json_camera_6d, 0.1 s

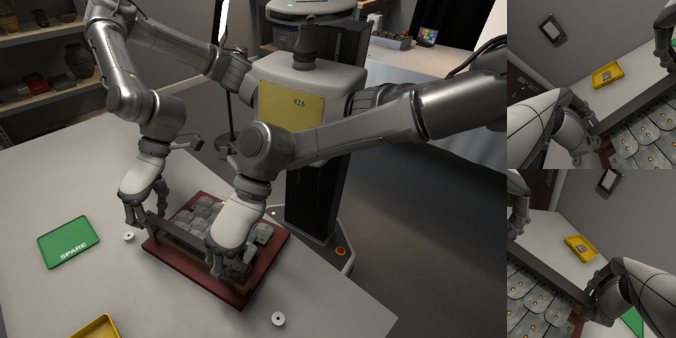R -219 108 641, 4 77 64, -53 56 -64, 18, tips 16 33 134, 26 67 136, 7 67 135, -11 46 60. L -45 174 551, 4 77 64, 53 -56 64, 18, tips 16 -34 134, 25 -67 135, 7 -67 135, -11 -47 60. Base. Camera 589, -4 -77 -64
{"right": {"position": [-0.219, 0.108, 0.641], "rotation": [0.845, 0.318, -0.430, -0.533, 0.558, -0.636], "gripper": 0.018, "thumb": [0.016, 0.033, 0.134], "index": [0.026, 0.067, 0.136], "middle": [0.007, 0.067, 0.135], "ring": [-0.011, 0.046, 0.060]}, "left": {"position": [-0.045, 0.174, 0.551], "rotation": [-0.845, -0.319, 0.430, 0.534, -0.558, 0.635], "gripper": 0.018, "thumb": [0.016, -0.034, 0.134], "index": [0.025, -0.067, 0.135], "middle": [0.007, -0.067, 0.135], "ring": [-0.011, -0.047, 0.060]}, "base": [0.000, 0.000, 0.000]}

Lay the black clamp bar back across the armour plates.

{"right": {"position": [-0.219, 0.109, 0.641], "rotation": [0.845, 0.318, -0.429, -0.533, 0.559, -0.636], "gripper": 0.003, "thumb": [0.017, 0.045, 0.131], "index": [0.025, 0.061, 0.134], "middle": [0.007, 0.061, 0.133], "ring": [-0.011, 0.046, 0.060]}, "left": {"position": [-0.045, 0.174, 0.551], "rotation": [-0.845, -0.319, 0.430, 0.534, -0.558, 0.635], "gripper": 0.003, "thumb": [0.014, -0.046, 0.130], "index": [0.025, -0.062, 0.134], "middle": [0.006, -0.061, 0.133], "ring": [-0.011, -0.047, 0.060]}, "base": [0.000, 0.000, 0.000]}
